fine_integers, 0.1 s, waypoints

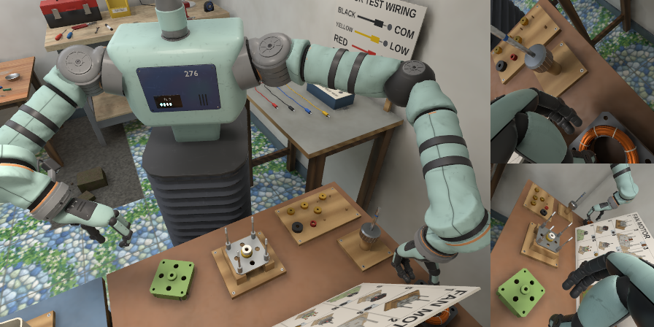R 456 -99 202, 0 0 -100, 9 100 0, 30, tips 13 18 104, 20 61 105, 5 61 105. L 500 490 81, 40 26 -88, 74 48 48, 30, tips 13 -18 104, 20 -61 105, 6 -61 105. Base. Camera 785 168 664, -75 -2 -66, 2 100 -5
45558,-9930,20166,1392,31363,-54,3032,1259,1788,10414,2015,6083,10536,529,6076,10527,49981,49048,8113,13549,24903,6332,2997,1278,-1827,10441,2002,-6063,10541,579,-6104,10495,0,0,0

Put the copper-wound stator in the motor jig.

45542,-9935,20171,1478,31418,37,3054,1304,1778,10380,1952,6091,10475,526,6130,10501,50036,49167,5497,13618,24829,6296,2965,1294,-1830,10442,1998,-6019,10536,580,-6106,10492,48,44,9
